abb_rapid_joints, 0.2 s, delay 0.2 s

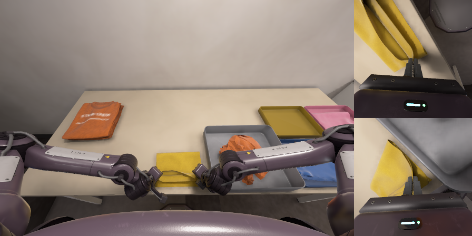R joints 72 47 -119 130 -42 -52 17, 309 -115 47, 34 16 -93, -64 -68 -35, 3. L joints 66 47 -115 130 -44 -56 21, 298 93 44, 35 -12 -93, -69 64 -34, 2. Torso joints 789. Base. Head 0 50. Camera 130 -15 699, 64 1 -77, 0 -100 -1
T_ROB_R: MoveAbsJ [72.1,47.0,-119.3,130.1,-41.9,-51.9,17.3], vmax, fine, tool0;
T_ROB_R: g_MoveTo 2.8;
T_ROB_L: MoveAbsJ [65.9,46.6,-115.0,129.8,-44.0,-56.1,20.8], vmax, fine, tool0;
T_ROB_L: g_MoveTo 1.9;
Set_torso [788.9];
Set_base [0.0,0.0,0.0];
Set_head [0.1,50.1];

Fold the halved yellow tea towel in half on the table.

T_ROB_R: MoveAbsJ [71.6,46.3,-119.2,130.0,-43.1,-52.7,18.3], vmax, fine, tool0;
T_ROB_R: g_MoveTo 0.0;
T_ROB_L: MoveAbsJ [65.7,45.7,-115.0,129.6,-45.5,-56.8,22.5], vmax, fine, tool0;
T_ROB_L: g_MoveTo 0.0;
Set_torso [787.6];
Set_base [0.1,0.0,0.0];
